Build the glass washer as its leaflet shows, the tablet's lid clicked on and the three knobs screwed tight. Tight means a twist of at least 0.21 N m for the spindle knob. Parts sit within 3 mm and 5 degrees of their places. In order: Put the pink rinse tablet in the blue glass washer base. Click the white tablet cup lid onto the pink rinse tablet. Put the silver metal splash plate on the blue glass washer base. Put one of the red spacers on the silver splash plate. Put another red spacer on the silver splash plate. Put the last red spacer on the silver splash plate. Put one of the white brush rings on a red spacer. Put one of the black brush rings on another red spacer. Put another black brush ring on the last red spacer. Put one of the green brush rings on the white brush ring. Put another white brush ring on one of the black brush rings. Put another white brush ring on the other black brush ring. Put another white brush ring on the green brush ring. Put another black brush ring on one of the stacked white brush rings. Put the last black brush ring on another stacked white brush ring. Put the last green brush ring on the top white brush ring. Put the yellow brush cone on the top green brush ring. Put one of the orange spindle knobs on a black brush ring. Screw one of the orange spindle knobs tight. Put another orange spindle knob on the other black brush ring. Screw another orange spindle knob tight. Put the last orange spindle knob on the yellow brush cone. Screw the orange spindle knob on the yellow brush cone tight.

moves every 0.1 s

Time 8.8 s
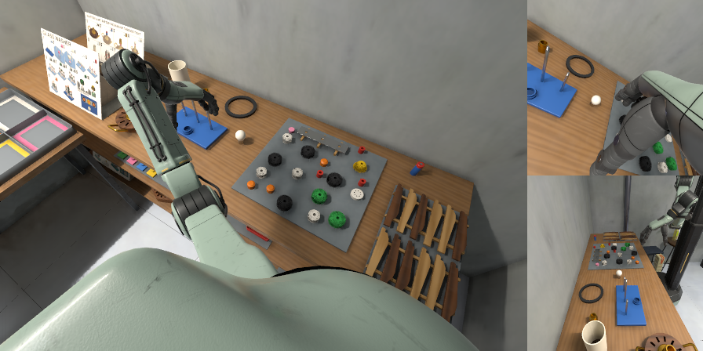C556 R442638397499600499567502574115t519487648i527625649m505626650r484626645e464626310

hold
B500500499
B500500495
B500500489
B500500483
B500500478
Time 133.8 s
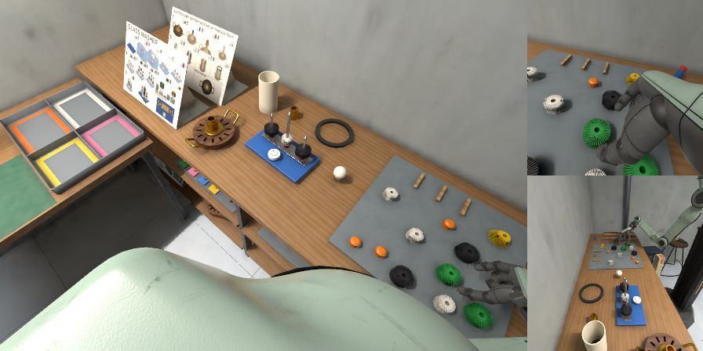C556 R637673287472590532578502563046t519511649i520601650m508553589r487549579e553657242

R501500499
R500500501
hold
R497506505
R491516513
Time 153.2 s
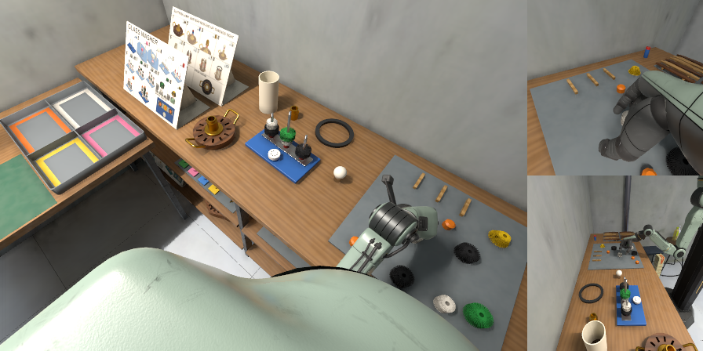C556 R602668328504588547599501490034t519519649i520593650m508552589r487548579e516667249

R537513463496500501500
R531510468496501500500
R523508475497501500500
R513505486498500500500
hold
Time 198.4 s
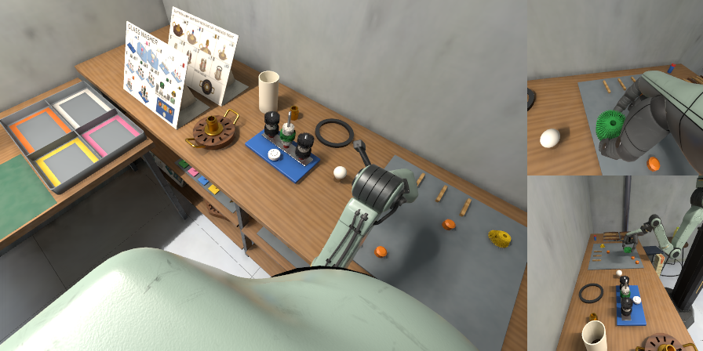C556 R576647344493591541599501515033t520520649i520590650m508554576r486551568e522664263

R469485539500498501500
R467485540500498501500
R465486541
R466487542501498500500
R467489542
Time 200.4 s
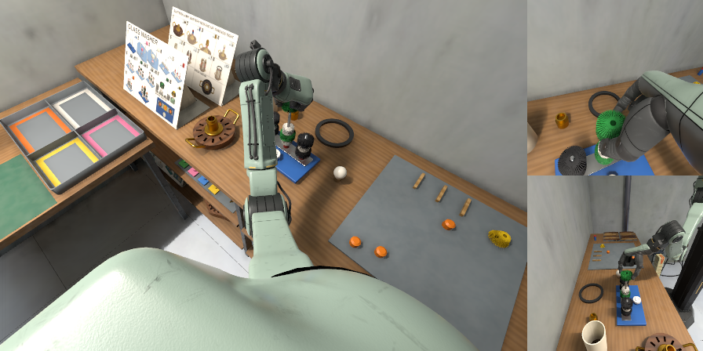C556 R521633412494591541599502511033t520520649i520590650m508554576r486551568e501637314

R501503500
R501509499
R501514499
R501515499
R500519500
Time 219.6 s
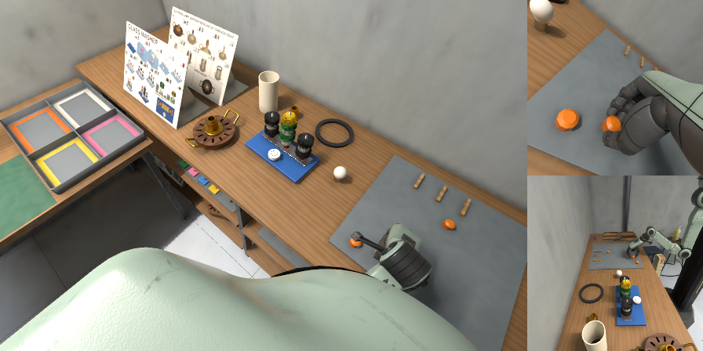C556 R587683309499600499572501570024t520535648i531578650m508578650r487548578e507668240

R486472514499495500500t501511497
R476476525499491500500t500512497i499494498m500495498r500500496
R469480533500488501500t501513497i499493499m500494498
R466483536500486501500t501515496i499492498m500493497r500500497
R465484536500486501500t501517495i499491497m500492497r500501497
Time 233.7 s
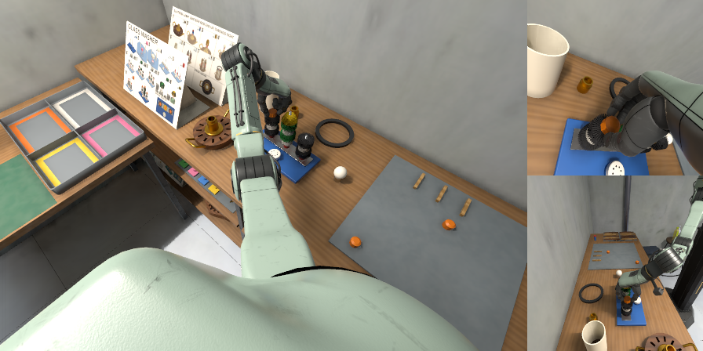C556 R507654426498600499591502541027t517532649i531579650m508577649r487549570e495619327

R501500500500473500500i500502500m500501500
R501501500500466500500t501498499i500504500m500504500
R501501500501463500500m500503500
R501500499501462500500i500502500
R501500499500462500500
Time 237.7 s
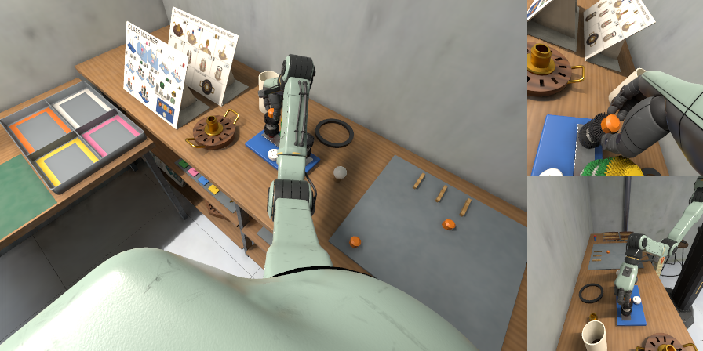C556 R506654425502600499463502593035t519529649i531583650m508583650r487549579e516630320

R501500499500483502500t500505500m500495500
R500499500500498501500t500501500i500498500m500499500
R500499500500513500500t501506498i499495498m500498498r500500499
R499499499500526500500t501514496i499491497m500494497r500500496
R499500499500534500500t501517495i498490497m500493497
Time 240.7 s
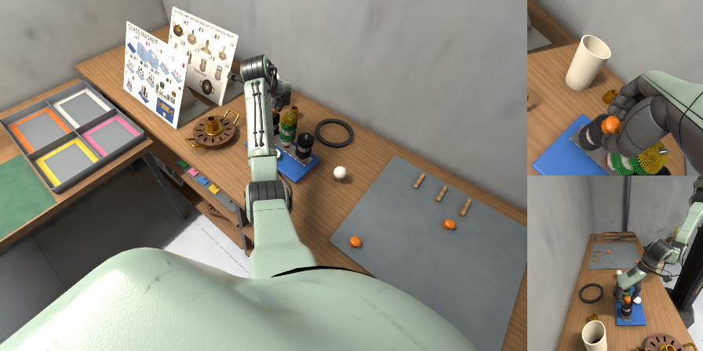C556 R506655426500600498549502587035t519529648i531583650m508583650r487548579e502632318

R501500500500462501500
R501500500500463501500
R500500499500463501500
R500500500500463501500
R501500501500464501500t500501500i500498500m500498500
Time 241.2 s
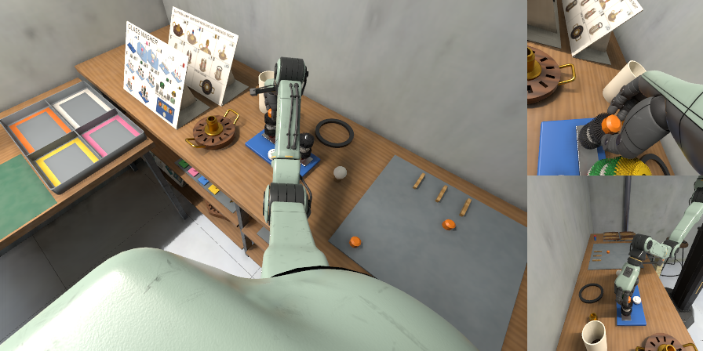C556 R506655426502600498478502598036t519528648i531583650m508583650r487548580e513632319

R502499501500472502500t500505500i500495500m500495500
R501499500500483502500
R500499500500498501500t500504500
R500500499500511500500i499498499m500499499
R499500499500524500500t501509498i499494498m500496498r500500497
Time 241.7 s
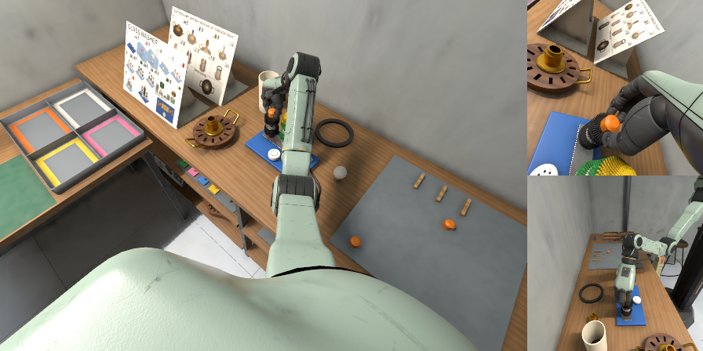C556 R507655426501600499459502591027t519533649i531579650m508578650r487548580e517629321

R499500500500533500500t502514496i499492498m500493497r500500496
R499499501500537500500t502516496i499492498
R499498501500538500500t502516495i498492498m500493498r500500496
R499498501500537499500t502516496i498491498
R499499501500537499500t503514496i499492498r500500497
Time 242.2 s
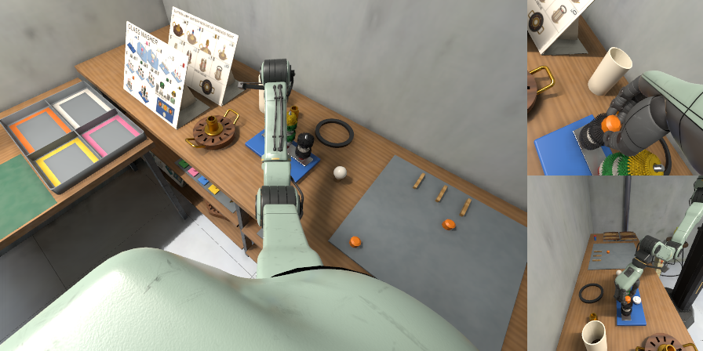C556 R506655426499600498526502597023t518535648i531577650m508576649r487549574e507633317

R500499501500538499500t503513497i499493499m500495499r500501497
R500499501500538499500t503510498i499495499m500497499r500501497
R500499502500538499500t502508498i499496499m500498499r500501497
R499499502500538499500t502506499i499497499m500499500r500501497
R499499502500531499500t501503499i500499500r500500499
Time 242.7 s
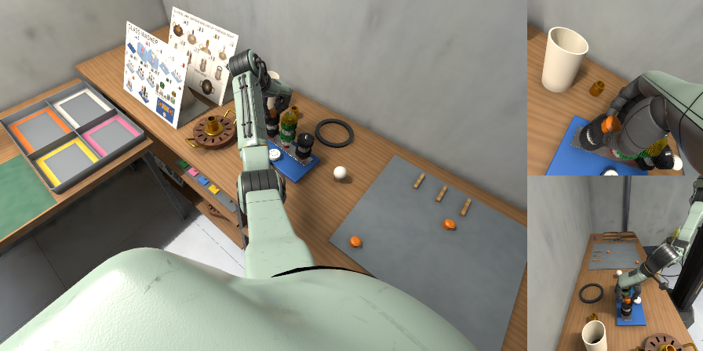C556 R507655426498600499584502554024t518533648i531576650m508576649r487550569e496624324

R500499502500521499500t501501500i500501500m500499500r500499502
R500499501499507499500t501500500m500501500
R500499501499493499500i500502500r500500502
R500499500500480500500t501500500m500502500
R500500499500469501500t501499500i500503500m500502500
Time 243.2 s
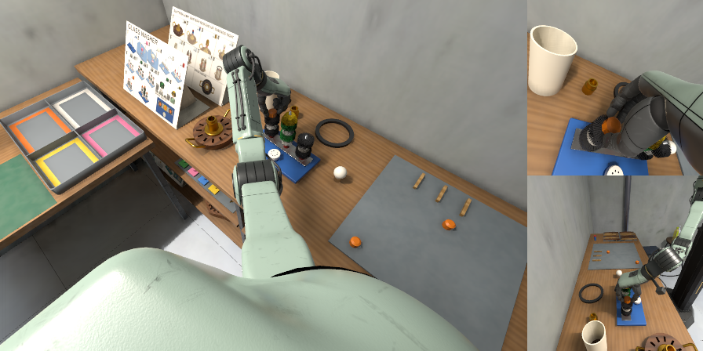C556 R507655426499600499585501552028t518531649i531578650m508578650r487549571e496623324

R501500499500464500500t501496499i500504500m500505499
R502500499500462500500
R501501499500461501500t501498500i500503500m500503500r500499503
R500501500500462501500t500500501i500502500m500502501r500499505
R501500501500463501500r500499506
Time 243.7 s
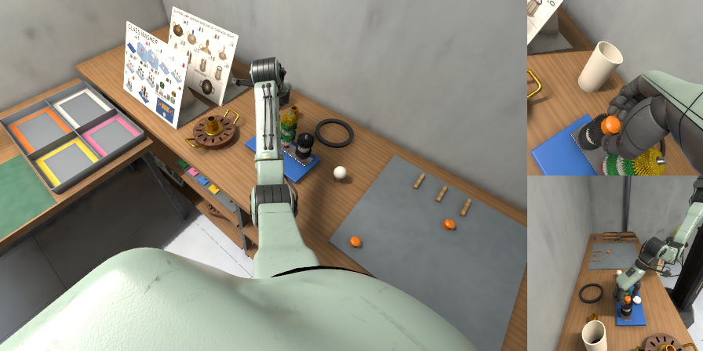C556 R506655426500600498529502596036t519528648i531583650m508583649r487548574e506633317

R501500500500463501500t500501500r500500505
R501500500500463501500
R501500500500463501500
R500500500500467501500t500503500i500497500m500497500r500500501
R500500500500476502500t500504500i500495500m500495500
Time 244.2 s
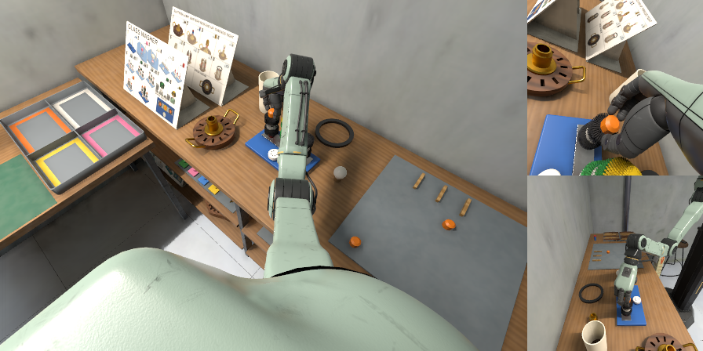C556 R506655426502600499462502592035t519529648i531583650m508583650r487548579e516629320

R501500500500488502500t500504500i500495500
R500500500500503501500t500499500i500499500m501500500
R500500499500517500500t501508498i499496499m500497499r500500499
R499500499499528500500t502519495i499491497m500492497r500500496
R499499499500535500500t503530491i498485496m499486495
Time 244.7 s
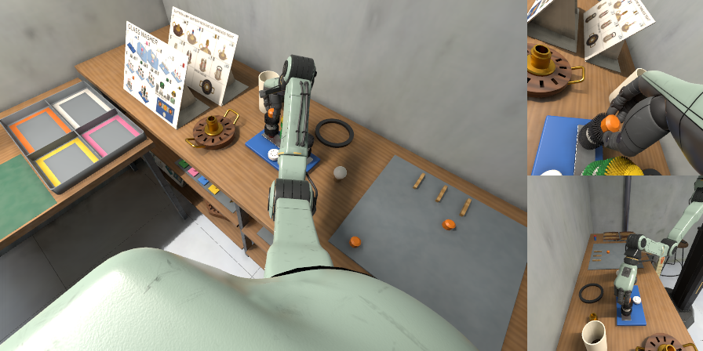C556 R507655426501600499469502595026t519534648i531579650m508578649r487548579e514631319

R499499500500537500500t504527492i498486496r500500496
R499499501500538500500t504524492m499490496r500500497
R499500501500538499500t504519494i498490497m500493497r500500497
R499500501500538499500t504514496i499493498m500496498r500500497
R499499501500538499500t503510498i499494499m500498500r500501497
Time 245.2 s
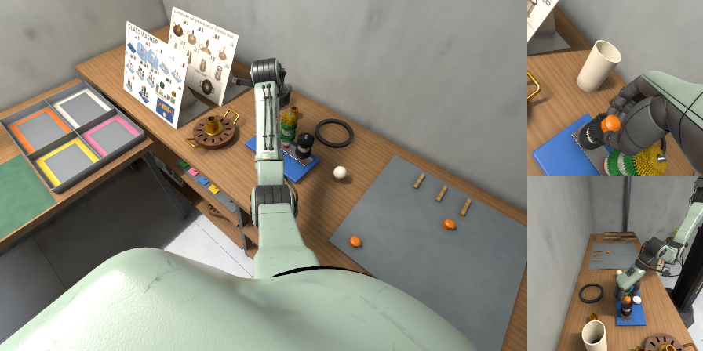C556 R507655426498600499546502589022t518535648i531577650m508576648r487548573e504633318

R499499501500538499500t503508498i499496499m500499500r500501497
R499500502500538499500t503507499r500501497
R499500502499535499500t502505499i499497499m500499500
R500499502499527499500t501502500i500499500r500500501
R500499502500516499500t500501500i500501500m500501500
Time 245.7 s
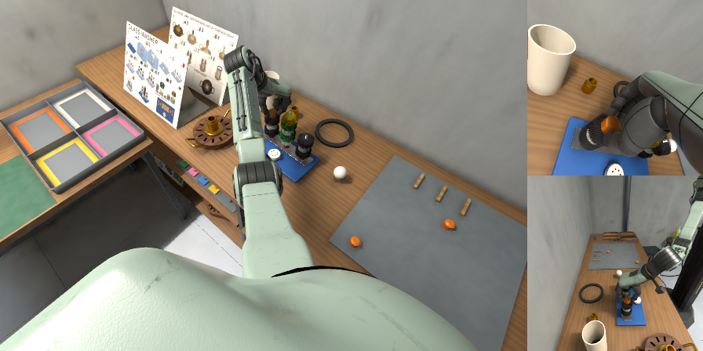C556 R507655426498600499590502543024t517533648i531577650m508576649r487550569e495620326

R500500501500501499500t501500500
R500500501500488500500i500502500m500502500
R501500501500475500500t502500500i500502500
R501500500500466500500t501497499i500504500m500504499
R501500500500463500500t501497499m500504500
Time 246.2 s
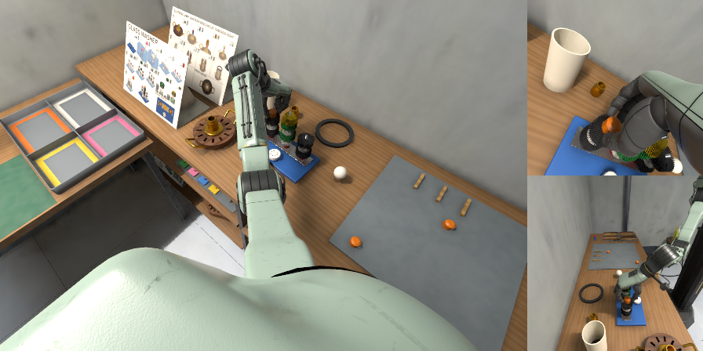C556 R507655426499600499578502562029t518531649i531580650m508578649r487550571e498627322

R501500500500462500500m500503500
R500500499500462500500t500499500i500502500r500499503
R500500499500462501500t501500501m500501501r500499506
R501500500500462501500t501500501r500499506
R501500500500463501500m501501500r500500505
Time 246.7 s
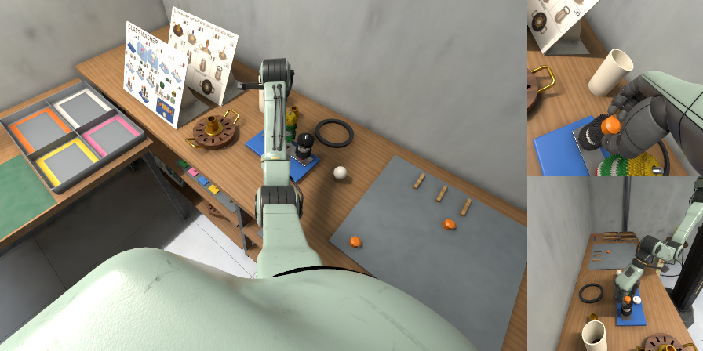C556 R506655426501600498509502600035t519529648i531584650m508583650r487548576e509633317

R501500500500463501500r500500503
R501500500500463501500t500501500m500499500r500500502
R501500500500470501500t500504500i500496500m500496500
R501500500500480502500t500505500r500500501
R500500500500495501500i500496500m500496500
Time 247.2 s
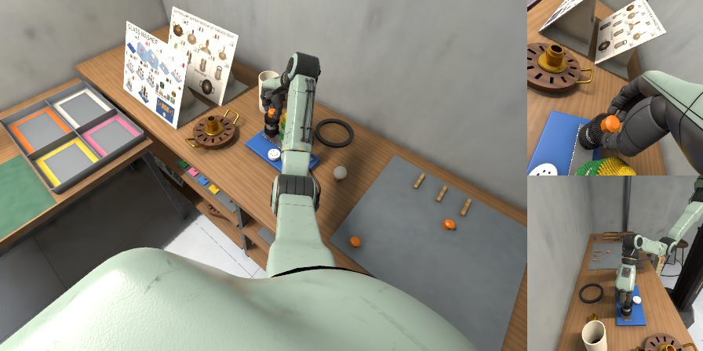C556 R506655426501600499452501588029t519532649i531581650m508580649r487548579e517628321

R500500499500509501500i500499500m500499500
R499500499500522501500t501510498i499496499m500496499r500500498
R499500500499532500500t502519495i499492498m499492497r500500496
R499500500500536500500t503520494i499491498
R499499501500537499500i499491498m500492498r500500496
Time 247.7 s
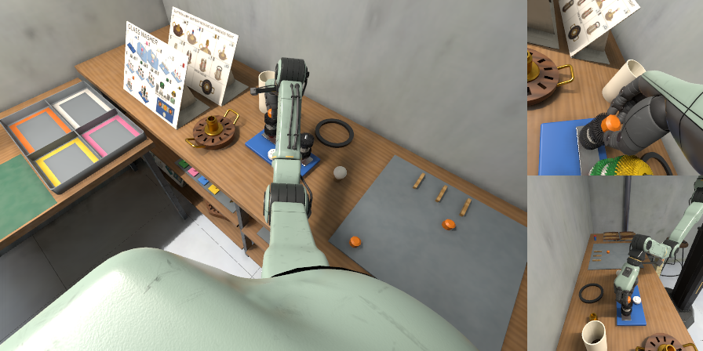C556 R506655426500600498488502599023t518535648i530579650m508576649r487548577e511633317

R499499501500537499500t503516496i499492498m500494498r500500497
R499500501500538499500t503513497i499493499m500495499r500500497
R499500501500538499500t503510498i499495499m500497499r500501497
R499500502500539499500t502508498i500497499m500498499r500501497
R499500502499538499500t502506499i500498500m500499500r500501497
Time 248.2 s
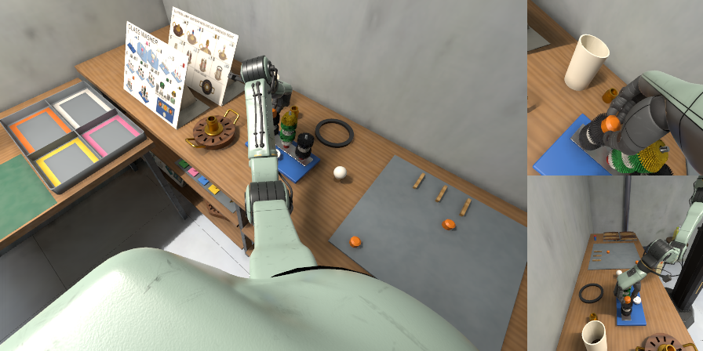C556 R507655426498600499563502578024t518534649i530578650m508576649r487549571e501630320

R499500502499537499500t502504499i500499500m500501500r500501498
R499500502500533499500t502502500i500499500m500499500r500501500
R499500501500524499500t501501500i500500499m500499500r500500502
R499499501500514499500t501500500i500501500m500500499
Rm500500499r500499501
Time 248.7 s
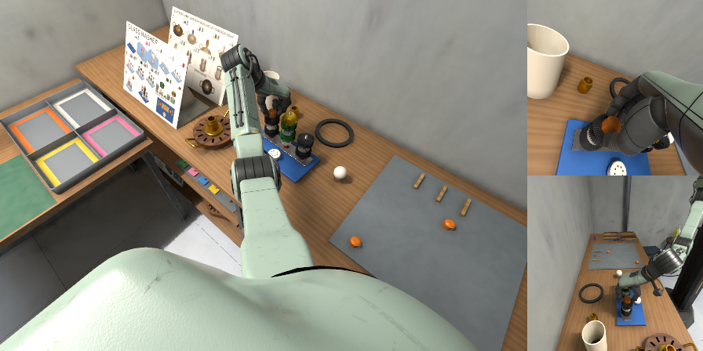C556 R507655426499600500593501536026t517532649i531578649m508577650r487550571e494618327

Rt501500500i500502500m500501500
Rt501499500m500501500
Rt501496500i500504500m500504500
Rt501495499m500505500
Rt500497500r500500501
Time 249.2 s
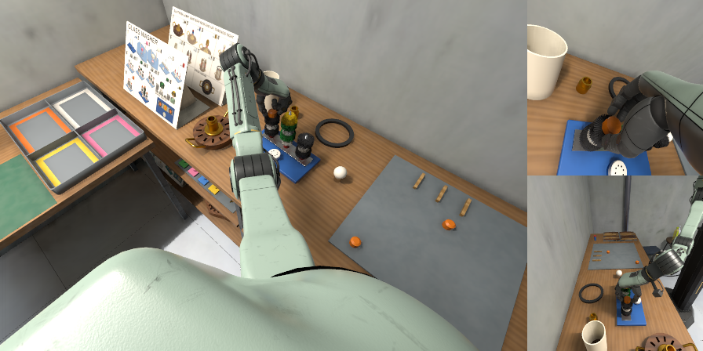C556 R507655426499600500593501536035t518528648i531583650m508582649r487549572e494618328

Rt501499500r500499504
R501500499500496500500t501501500r500499506
R501500499499489500500i500501500r500499506
R501500499499478500500r500500504
R500499499500469501500
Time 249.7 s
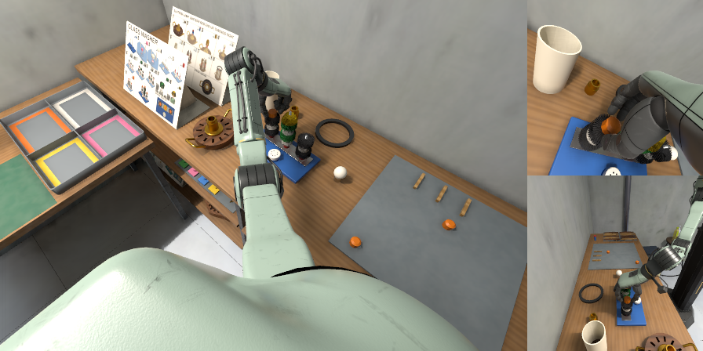C556 R507655426499600498582502558036t519528648i531584650m508583649r487548579e496623324

R500500499500464501500
R501500499500462500500r500500501
R501500499501462500500
R501500500501462501500
R501500501500462501500
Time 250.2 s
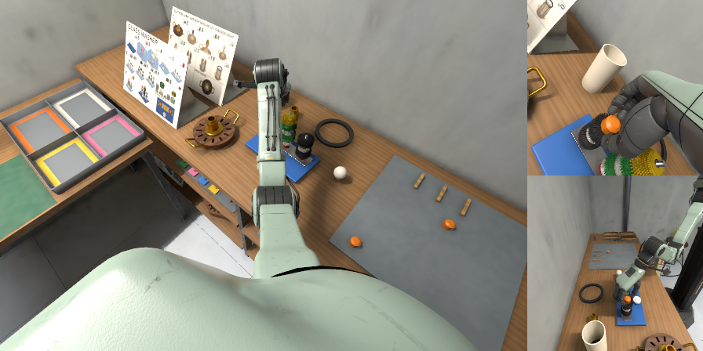C556 R506655426501600498522502598036t519528648i531584650m508583649r487548580e506633317

R501500500500463501500
R501499500500463501500
R500499501500463501500
R500499500500467502500t501503500i500497500m500498500
R501499500500476502500t501504500i500495500m500496500
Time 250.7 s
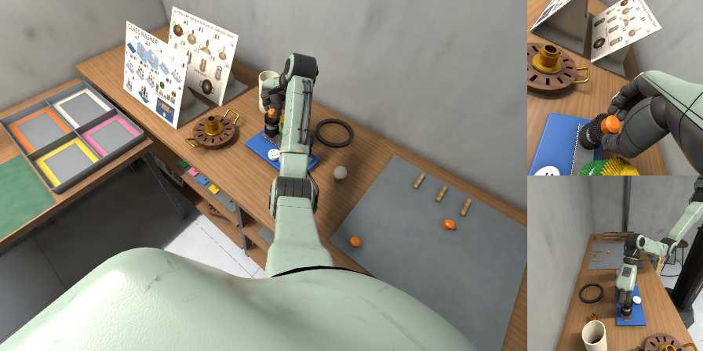C556 R506655425502600499457502590033t519530648i531582650m508582649r487548580e516629320

R501500500500488501500t500504500
R500500500500503501500t500504500i500497500m500496500
R500500500499517501500t500505499i499497499m500498499r500500499
R500500499499529500500t501515496i499493498m500494498r500500497
R499499499500535499500t503522493i498489496m500492496r500500496
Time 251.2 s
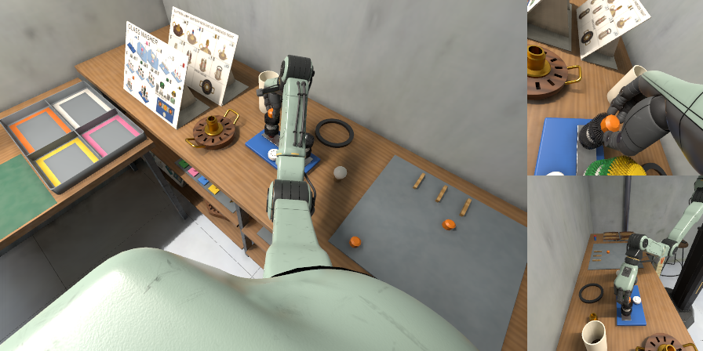C556 R507655425500600498482502598024t519535648i531579650m508577649r487548578e514631319

R499499500501537499500t503522493i498488497m500491497
R499499501501538500500t504523493i498486496m499490496r500500496
R499499501500538500500t504522494i499487497
R499499501500538499500t504520494i499488497m500492498r500500497
R499499502500538499500t504518495i499490497m500494498r500501497
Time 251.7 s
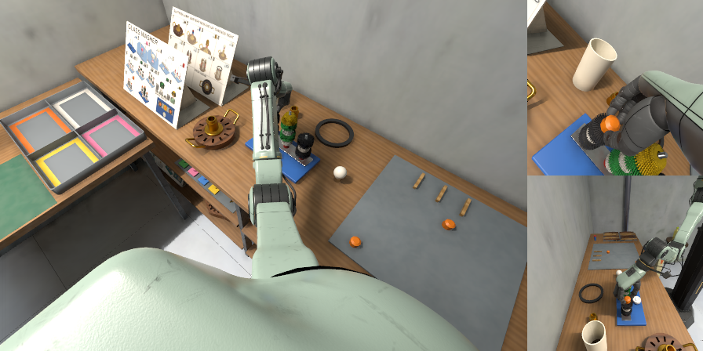C556 R507655426498600498545502589022t518535648i531578650m507576648r487548573e504633318

R499499502500538499500t503515496i498492498m500496499r500501497
R499499502500538499500t503511497i499494498m500498499r500501497
R500499502500536499500t502507498i499496499m500499499
R500499502499527499500t501503500i500499500m500499500r500500501
R500499501499516499500t501501500i500501500m500500501
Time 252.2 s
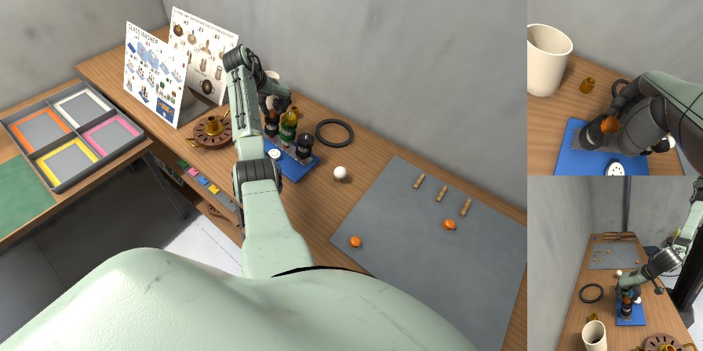C556 R507655426498600499590502543025t517533648i531578650m508576649r487549570e495620326

R500499501500501499500t501500500m500501500
R500500501500488500500i500501500
R501500500500475500500t501500500i500502500m500501499
R501501499500466500500t501498500i500504500m500503500
R501501499500463500500t501497500m500504500
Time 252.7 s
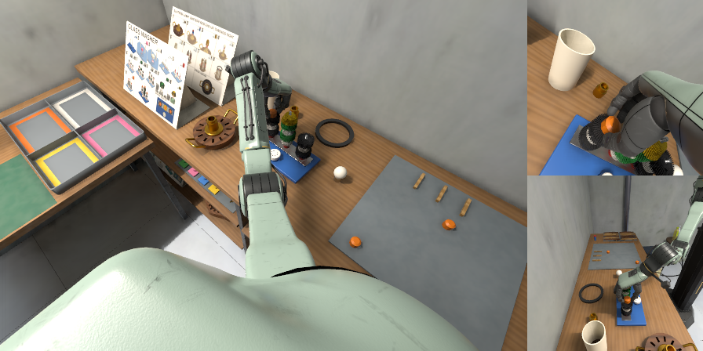C556 R507655426499600498569502572030t518531648i531581650m508579649r487549571e498627322

R502500499500462500500
R501500499500461501500m500502500r500499503
R501501500500461501500i500501500m500502501r500499506
R501500500500462501500r500499506
R501500500500463501500r500500505
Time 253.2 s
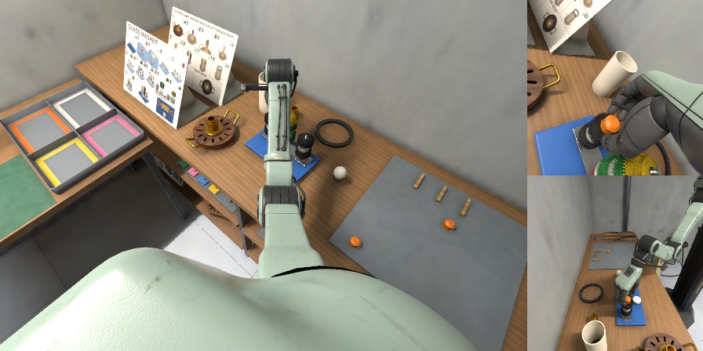C556 R507655426501600498502502600035t519529648i531583650m508583650r487548577e509633317

R501500500500463501500
R501500500500463501500t501501500m501500500r500500502
R501500501500470501500t501504500i500496500m501496500
R501500500500480502500
R500500499500494502500t500504500i500496500m500496500
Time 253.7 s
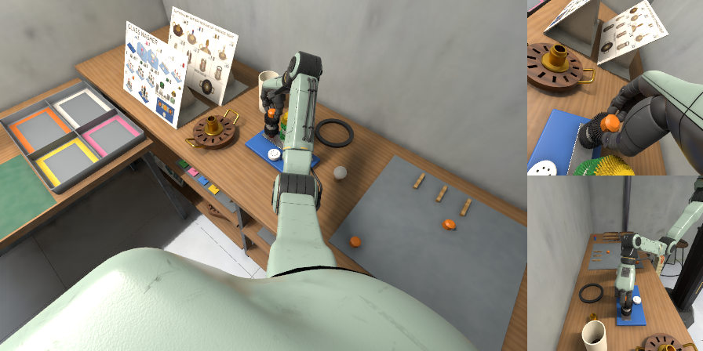C556 R507655425501600499451502587029t520532648i531581650m509579650r487548580e518628321

R500500500500509501500t500501500i499500500m500499500
R499500500500522500500t501510497i499495498m499496498r500501498
R499500499500532500500t502519494i499491497m499492496r500500496
R499499499500537500500t503524492i499488497m499490496
R498498500500538499500t504525492i498487497m500490497r500500496
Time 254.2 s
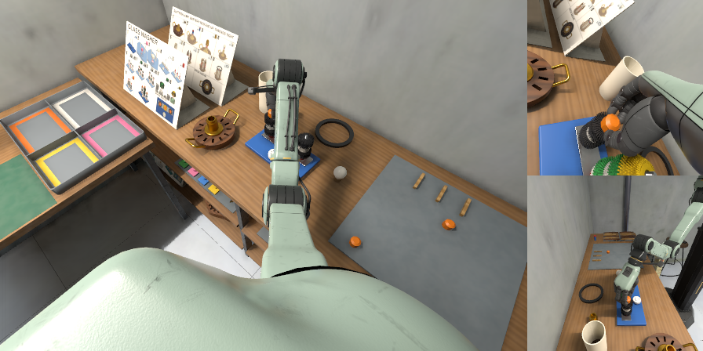C556 R507655425499600498502502600022t519536647i531579649m508576648r487548576e512633317

R498498501500537499500m500491497r500500497
R499498501500538499500t504525492i498486496m500490497r500500497
R499498501500539499500t504522493i498488497m500492497r500501497
R499498502500538499500t504518495i498491498m500494498r500501497
R499498502500538499500t504514497i499494499m500497499r500501497
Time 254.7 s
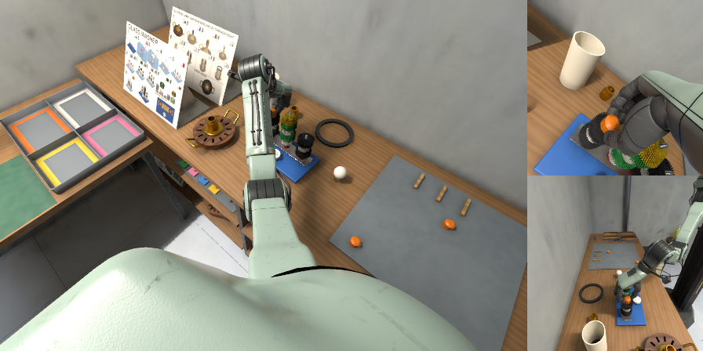C556 R507655426498600498568503573022t518535648i531578650m508575649r487549571e501630320

R500498502500538499500t504510498i499496499m500499500r500501497
R500498502500533499500t502505499i500498500r500500499
R500498502500524499500t500501500i500500499m500499500r500500502
Rt500501500i500501500m500500499
R500499501500496499500t501501500m500501500
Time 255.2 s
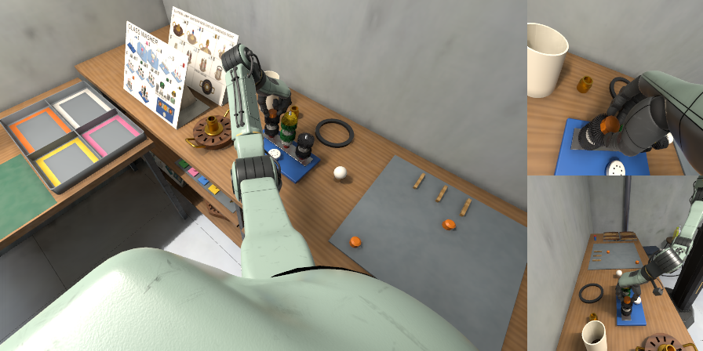C556 R507655426498600499592502538025t516533649i531579649m508576649r487550571e495619327

R500499501500482499500t501501499i500501500
R500500501500470500500t502500499i500502500m500501500
R500500500500464500500t501497499i500504500m500504499
R501500499500462500500i500503500m500505499
R501500500500462501500i500501500
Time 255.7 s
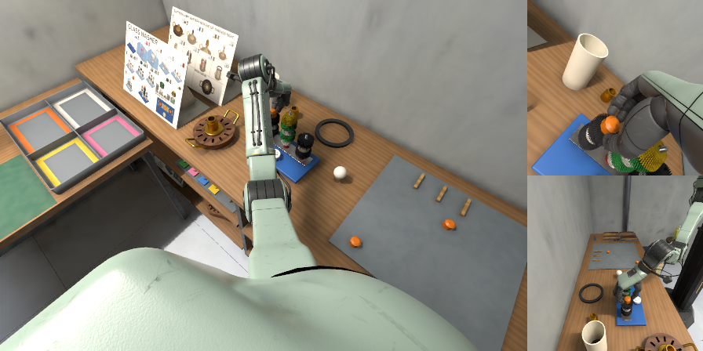C556 R507655426500600498558502581032t518530648i531582650m508580648r487550571e501630319

R501500500500462501500m500503501r500499503
R500500500500462501500t501499501i500501500r500499506
R500501499500462501500r500499506
R501501499500463501500r500500505
R501500500500463502500t501500500r500500503
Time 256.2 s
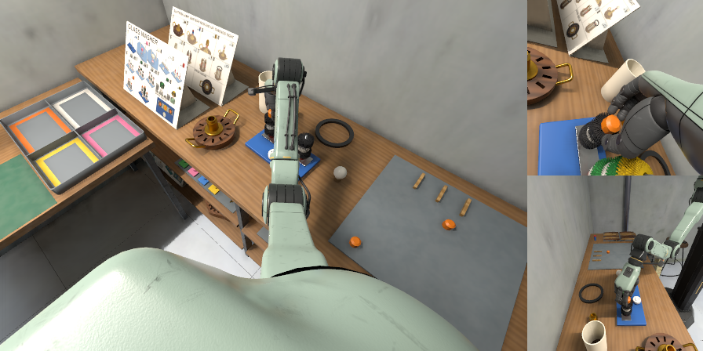C556 R506655425502600498489502599036t519529649i531583650m508583649r487549578e512633318

R501499501500465502500t501502500i500499500m500499500
R501499501500474501500t501505500i500496500m500496500
R501500500500485501500
R500500500500500501500t500504500i500496500m500496500
R500500500500515501500t500505499m500499500
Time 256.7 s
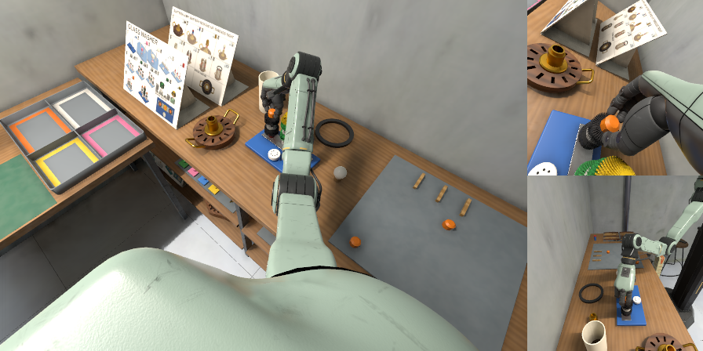C556 R507655426501600499457502590027t519533649i531580650m508579649r487549580e517628321

R499500499500527500500t501518495i499492498m500493498r500500497
R499500499500534500500t504529490i498487496m500488495r500500496
R499499500500537500500t504525492m500490496
R499499501500538499500t504523493m499490496r500500497
R499499501500537499500t504519494i498489497m499492497r500500497
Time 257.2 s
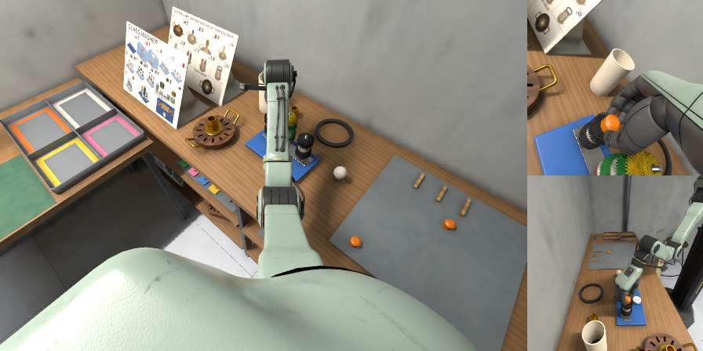C556 R507655426499600498521502598022t518536648i531578649m508576648r487549575e508634317

R499499501500538499500t504516495i498492498m500494498r500500497
R499499502500539499500t504514497i499493499m500496499r500500497
R499499502500539499500t504512497m500497499r500501497
R499499502500538499500t504511498i499494499r500501497
R499499502500537499500t503509498i499496499m500498500
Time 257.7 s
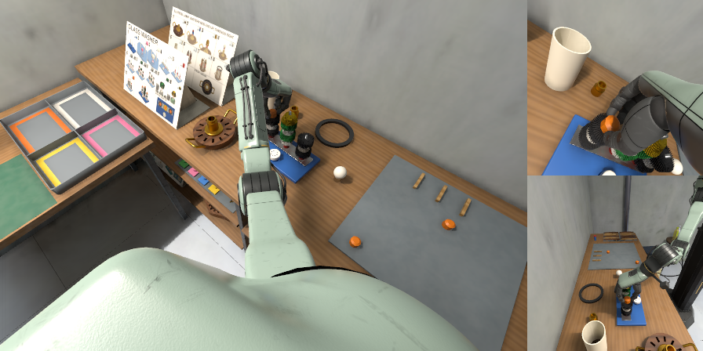C556 R507655426498600499577502564023t518535648i531578650m508576649r487550570e498627322

R500499501500529499500t501504500i500499500m500499500r500499500
R501499501500520499500t500501500i500501500m500501500r500499502
R501499501500510499500t501500500
Ri500501500m500501500
R500500501500501500500t502500500i500502500m500501500
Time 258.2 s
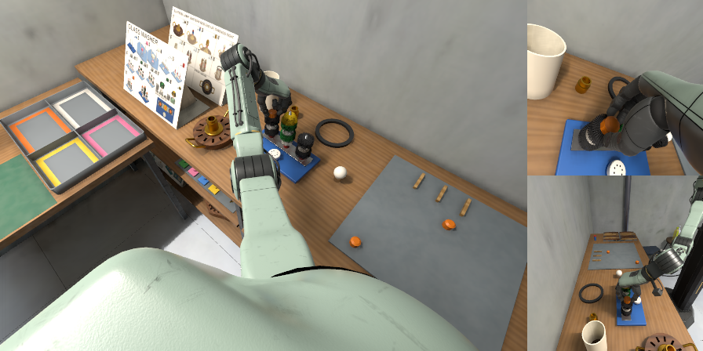C556 R507655426499600500593501536027t517532649i531579650m508577649r487549572e494618327

Rt501498500i500503500m500503500
Rt502497499i500504500m500504500
hold
hold
R501500499500493500500t500499500m500502500r500500504
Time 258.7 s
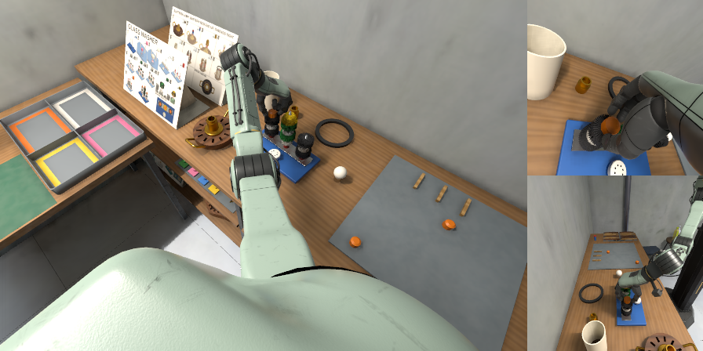C556 R507655426499600500593501537034t519529648i531583650m508581649r487549572e494618328

R501500499499485500500r500500506
R500500500499475500500t500499501m500502501r500500506
R500500501500467500500t501500501r500500504
R501500500501463500500
R501500499501462501500
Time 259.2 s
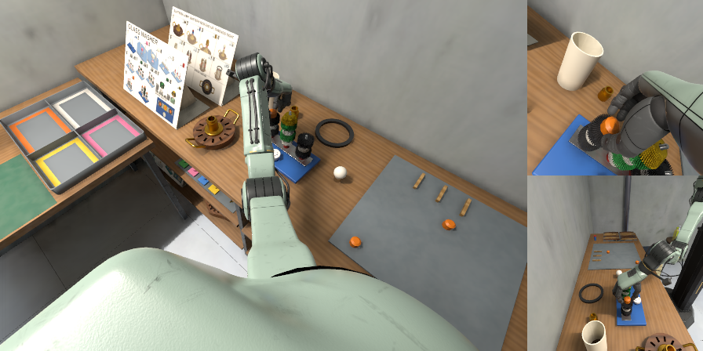C556 R507655426500600498564501577036t519528649i531583650m508584650r487549579e500629320

R500500499500462501500r500500501
R501500500500462501500
R501500500500463501500
R501500500500463501500
R501500500500463501500
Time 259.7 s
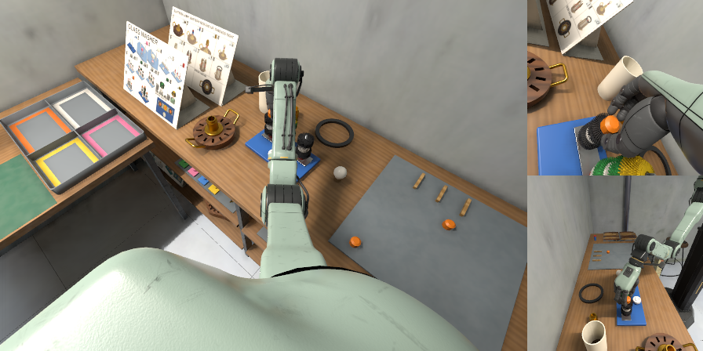C556 R507655426501600498497502600036t520529649i531583650m508584650r487549580e511633318

R501500500500463501500t500502500i500499500m501499500
R500500500500469501500t500505500i500495500m501496500
R500499500500479502500t500505500m500495500
R500499499500493502500t500506499i499497499m500497499
R500500499500507501500t501516496i499492498m499493497r500500497
